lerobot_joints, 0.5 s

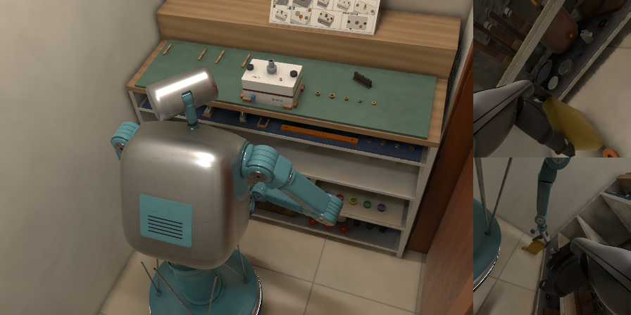R joints 34 48 -73 124 14 -37 7, 328 -69 414, 3 9 -100, 34 94 9, 26, tips 15 26 125, 21 67 125, 4 67 125. L joints 26 2 10 31 -10 12 -4, 424 302 150, 5 18 -98, -100 6 -4, 96, tips 14 7 124, 21 -105 124, 4 -104 127. Torso joints 7. Base. Camera -687 -566 1984, 60 28 -74, 32 -94 -10
{"right_j1.pos": 34.5, "right_j2.pos": 47.6, "right_j3.pos": -73.1, "right_j4.pos": 123.6, "right_j5.pos": 14.4, "right_j6.pos": -37.2, "right_j7.pos": 6.9, "right_grip.pos": 27, "right_thumb_x.pos": 15.4, "right_thumb_y.pos": 26.1, "right_thumb_z.pos": 124.7, "right_index_x.pos": 21.1, "right_index_y.pos": 66.7, "right_index_z.pos": 125.0, "right_middle_x.pos": 4.0, "right_middle_y.pos": 67.2, "right_middle_z.pos": 125.3, "left_j1.pos": 25.8, "left_j2.pos": 2.4, "left_j3.pos": 9.6, "left_j4.pos": 30.9, "left_j5.pos": -10.2, "left_j6.pos": 11.8, "left_j7.pos": -4.5, "left_grip.pos": 100, "left_thumb_x.pos": 14.3, "left_thumb_y.pos": 7.3, "left_thumb_z.pos": 124.2, "left_index_x.pos": 21.0, "left_index_y.pos": -104.6, "left_index_z.pos": 123.7, "left_middle_x.pos": 4.2, "left_middle_y.pos": -103.7, "left_middle_z.pos": 126.6, "t1.pos": 6.8, "forward.pos": 0.0, "left.pos": 0.0, "turn_left.pos": 0.0}

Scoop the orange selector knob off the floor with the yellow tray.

{"right_j1.pos": 34.5, "right_j2.pos": 47.6, "right_j3.pos": -73.1, "right_j4.pos": 123.6, "right_j5.pos": 14.4, "right_j6.pos": -37.2, "right_j7.pos": 6.9, "right_grip.pos": 27, "right_thumb_x.pos": 15.7, "right_thumb_y.pos": 25.7, "right_thumb_z.pos": 124.3, "right_index_x.pos": 21.1, "right_index_y.pos": 66.8, "right_index_z.pos": 125.0, "right_middle_x.pos": 4.0, "right_middle_y.pos": 67.3, "right_middle_z.pos": 125.3, "left_j1.pos": 29.0, "left_j2.pos": 2.6, "left_j3.pos": 10.8, "left_j4.pos": 24.3, "left_j5.pos": -10.2, "left_j6.pos": 15.2, "left_j7.pos": -5.8, "left_grip.pos": 85, "left_thumb_x.pos": 14.7, "left_thumb_y.pos": -16.3, "left_thumb_z.pos": 127.1, "left_index_x.pos": 20.7, "left_index_y.pos": -92.7, "left_index_z.pos": 125.7, "left_middle_x.pos": 4.3, "left_middle_y.pos": -88.3, "left_middle_z.pos": 127.3, "t1.pos": 6.8, "forward.pos": -0.2, "left.pos": -0.1, "turn_left.pos": 0.0}
